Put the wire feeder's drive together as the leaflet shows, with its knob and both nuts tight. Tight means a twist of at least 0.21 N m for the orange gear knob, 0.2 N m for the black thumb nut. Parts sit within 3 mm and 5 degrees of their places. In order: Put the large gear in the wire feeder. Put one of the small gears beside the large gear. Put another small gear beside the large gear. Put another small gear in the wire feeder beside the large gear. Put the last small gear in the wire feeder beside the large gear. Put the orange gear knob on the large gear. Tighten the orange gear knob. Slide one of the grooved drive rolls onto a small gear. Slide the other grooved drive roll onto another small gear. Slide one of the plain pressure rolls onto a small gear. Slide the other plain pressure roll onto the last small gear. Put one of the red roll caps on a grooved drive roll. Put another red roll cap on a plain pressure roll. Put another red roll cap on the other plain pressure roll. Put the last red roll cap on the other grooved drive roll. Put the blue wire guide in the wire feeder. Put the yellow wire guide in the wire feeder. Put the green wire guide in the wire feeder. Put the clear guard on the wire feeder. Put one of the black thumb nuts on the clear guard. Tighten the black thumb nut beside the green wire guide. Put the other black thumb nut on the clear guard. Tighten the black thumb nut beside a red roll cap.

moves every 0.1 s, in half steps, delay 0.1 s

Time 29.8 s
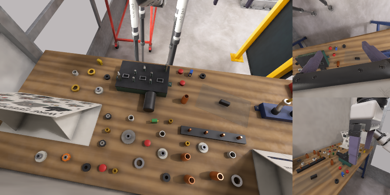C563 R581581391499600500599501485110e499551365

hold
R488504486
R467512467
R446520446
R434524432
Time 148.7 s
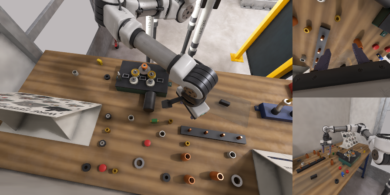C563 R543629297516598507460500592060e474567357

R563508410500538500500
R561506410498538500500
R561506410498538500500
R561508410498538498500
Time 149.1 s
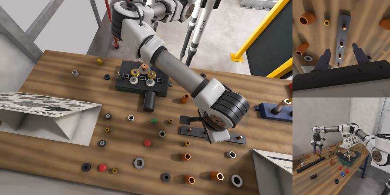C563 R557631277517599503487499599060e490568343

R561510410498538498500
R561508410498538500500
R561508410500540500500
R559510410500538500500
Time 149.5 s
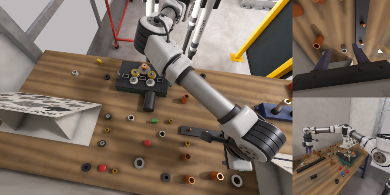C563 R569632260517598499512499599060e505571335

R556514414498536500500
R542522433498528500500
R529528455498516500500
R511522476498508500500
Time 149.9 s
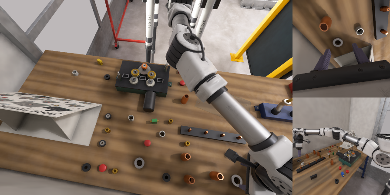C563 R582636242516598494538499592060e532579326

hold
hold
hold
R502524496
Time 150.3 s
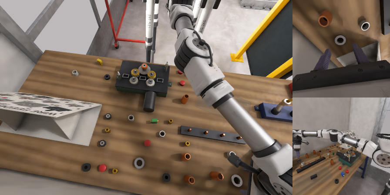C563 R582638240516598493540500592060e533580326

R504550494
R504560496
R502552498
R500542498
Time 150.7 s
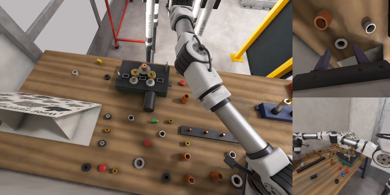C563 R583647240516598493540500592060e534586325

R500532498
R500518500
hold
hold
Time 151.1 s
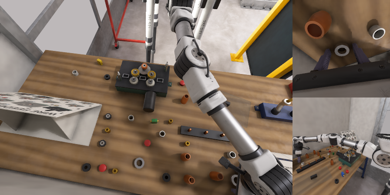C563 R583653239516598493540500592060e534588325

R500498500500500500469
hold
hold
hold
hold
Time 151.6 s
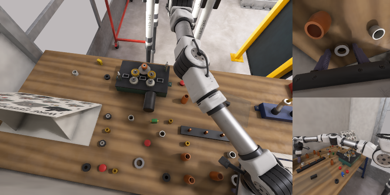C563 R583653239516598493540500592058e534588325

hold
hold
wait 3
R500470500
R498440502500498500500
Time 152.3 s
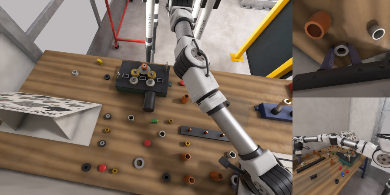C563 R583653240516598493540500592038e534587325

R487420518498486500500
R471422541500474502500
R450442561500468502500
R438470578500466500500
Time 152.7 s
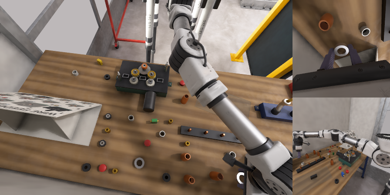C563 R579636245516599494528501596038e521576328

R430488586502464500500
R431494588502464500500
R432496586502466500500
R430496588502466500500
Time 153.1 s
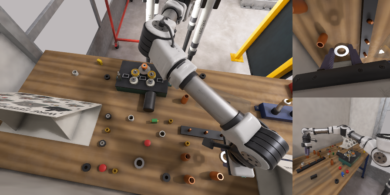C563 R564634263517599498502501600038e497570338

R430496588502464500500
R430496586500464500500e418496558
R430496586500466500500e422500562
R428498588502466502500
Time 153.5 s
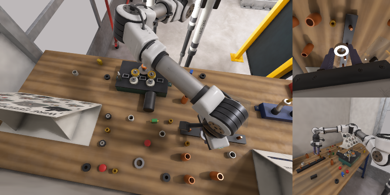C563 R550633282517598503477501597038e479569352

R428498588502464502500
R430496586502464500500
R430496588502466500500
R430498588500466500500
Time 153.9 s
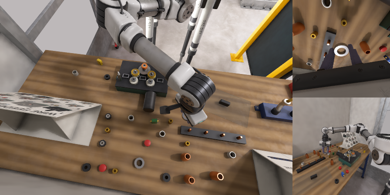C563 R537632298515599507455501590038e469568363

R430496586500466500500
R428496586502464502500
R428498586502464502500
R430498586502466500500
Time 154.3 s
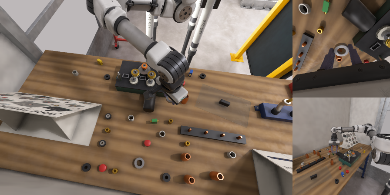C563 R522631317513599511434501575038e458568382

R432498584502468500500
R438500576500470500500
R452510557500482500500
R467518539
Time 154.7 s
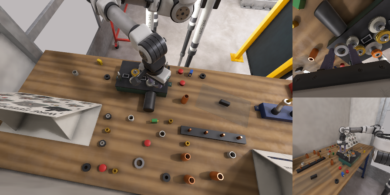C563 R507631336510599513417501556038e451572406

R485514520502498500500
hold
hold
hold
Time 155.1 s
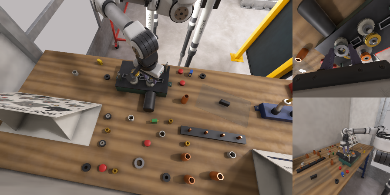C563 R504633340510598514417500555038e450573409

hold
R498504500
R498508498
R500508498
R500508500
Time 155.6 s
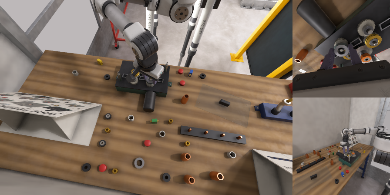C563 R503634340510598514417500555038e450573409

R500510502
R500510500
R500508500
R500508500e498512498
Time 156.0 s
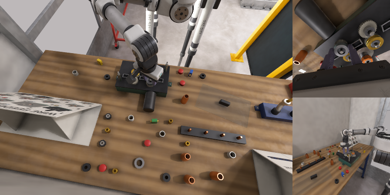C563 R503636340510598514417500555038e450574409

R500510500
R500508500
R500506500
hold
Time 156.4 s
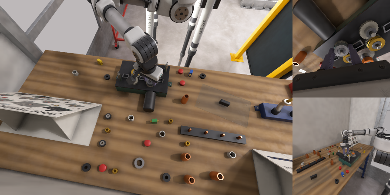C563 R504637340510599514417500555038e450576408

hold
R500500500
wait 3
R500500500500500500510
R500500500500500500509
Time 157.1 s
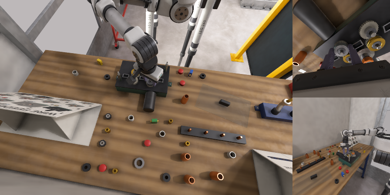C563 R504637340510599514417500555038e450576408

hold
hold
hold
hold
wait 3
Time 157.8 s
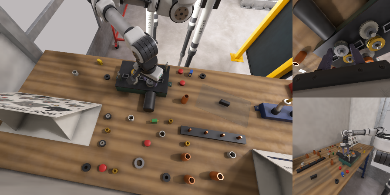C563 R504637340510599514417500555047e450576408

hold
R498486484
R495474466500502500513
R492478438498508502500
R492492414496516502500
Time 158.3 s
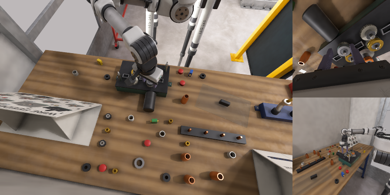C563 R502634332509599514418500557050e451574403

R489500402494520502500
R487504398494522504500
R487506398494524506500
R489506398494524504500
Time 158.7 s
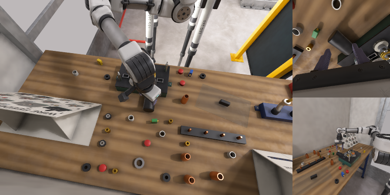C563 R500634314509599510427500568060e453573391

R487506398494524504500
R487506398494524506500e530512429
R487506398494522506500
R487508400496522506500
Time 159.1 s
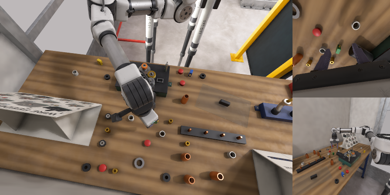C563 R497636289506600504441500581060e461575372

R487508398496524506500
R487508398494524506500
R487506402494522506500
R485506408496520506500
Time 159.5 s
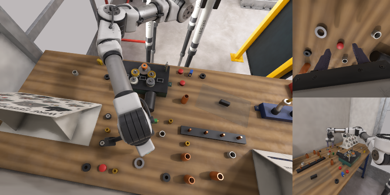C563 R494637270503600502454500589060e469576359

R488506422496516504500
R492506440498510502500
R495502466498504502500
hold
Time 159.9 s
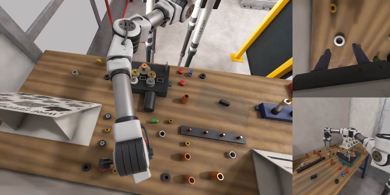C563 R492638255500600500463500593060e483580345

hold
hold
R500526498
R498550498
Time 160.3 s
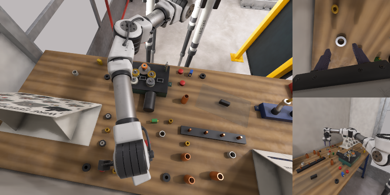C563 R492638255500600500463500593060e483580345

R498560498
R500552498
R500542498
R500532500
